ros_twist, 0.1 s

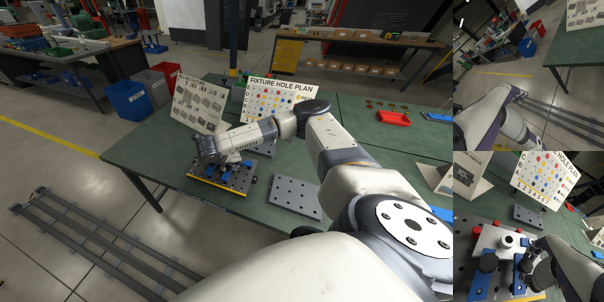R 480 -236 957, 0 0 -100, 26 -97 -1, 27, tips 15 26 124, 24 69 125, 6 68 125, -10 43 56, -22 42 51. L 412 464 1216, 0 0 -100, -100 0 0, 96, tips 15 12 123, 21 -106 124, 4 -106 125, -13 -107 122, -28 -104 102. Base. Head -28 47. Camera 120 -38 1492, 61 -32 -73, -47 -88 0

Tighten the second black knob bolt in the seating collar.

right_twist: {linear: {x: 0.000, y: 0.000, z: 0.000}, angular: {x: 0.03, y: 0.08, z: 1.49}}
right_gripper: {position: 0.031}
right_thumb: {thumb_x: -0.001, thumb_y: -0.022, thumb_z: 0.000}
right_index: {index_x: -0.001, index_y: 0.023, index_z: 0.000}
right_middle: {middle_x: 0.006, middle_y: 0.022, middle_z: 0.000}
right_ring: {ring_x: 0.000, ring_y: 0.000, ring_z: 0.000}
right_little: {little_x: 0.000, little_y: 0.000, little_z: 0.000}
left_twist: {linear: {x: 0.000, y: 0.000, z: 0.000}, angular: {x: 0.00, y: 0.00, z: 0.00}}
left_gripper: {position: 0.096}
left_thumb: {thumb_x: 0.000, thumb_y: 0.000, thumb_z: 0.000}
left_index: {index_x: 0.000, index_y: 0.000, index_z: 0.000}
left_middle: {middle_x: 0.000, middle_y: 0.000, middle_z: 0.000}
left_ring: {ring_x: 0.000, ring_y: 0.000, ring_z: 0.000}
left_little: {little_x: 0.000, little_y: 0.000, little_z: 0.000}
cmd_vel: {linear: {x: 0.000, y: 0.000}, angular: {z: 0.00}}
head: {pan: 0.00, tilt: 0.00}
